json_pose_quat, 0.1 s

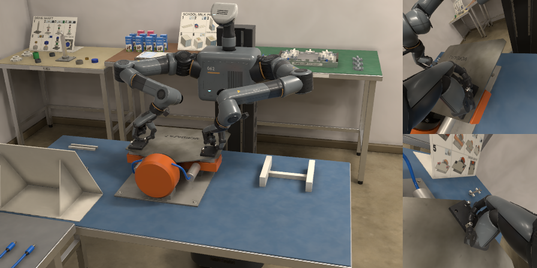R 527 -262 122, -1 -2 -100, 38 -92 1, 4, tips 16 30 108, 25 55 109, 6 45 64, -14 43 57. L 525 52 120, 1 0 -100, 53 85 0, 3, tips 16 -31 108, 25 -57 110, 6 -45 63, -14 -43 56. Base. Camera 2228 515 990, -87 -27 -41, -28 96 -3
{"right": {"position": [0.527, -0.262, 0.122], "rotation": [0.007, 0.981, 0.195, -0.007], "gripper": 0.004, "thumb": [0.016, 0.030, 0.108], "index": [0.025, 0.055, 0.109], "middle": [0.006, 0.045, 0.064], "ring": [-0.014, 0.043, 0.057]}, "left": {"position": [0.525, 0.052, 0.120], "rotation": [0.003, 0.277, 0.961, -0.001], "gripper": 0.003, "thumb": [0.016, -0.031, 0.108], "index": [0.025, -0.057, 0.110], "middle": [0.006, -0.045, 0.063], "ring": [-0.014, -0.043, 0.056]}, "base": [0.000, 0.000, 0.000]}

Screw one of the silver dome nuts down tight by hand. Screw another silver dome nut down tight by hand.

{"right": {"position": [0.528, -0.262, 0.123], "rotation": [0.003, 0.955, 0.298, -0.008], "gripper": 0.006, "thumb": [0.016, 0.028, 0.107], "index": [0.025, 0.058, 0.108]}, "left": {"position": [0.526, 0.053, 0.122], "rotation": [0.003, 0.134, 0.991, 0.000], "gripper": 0.006, "thumb": [0.016, -0.029, 0.108], "index": [0.025, -0.058, 0.109], "middle": [0.006, -0.045, 0.064], "ring": [-0.013, -0.042, 0.057]}}
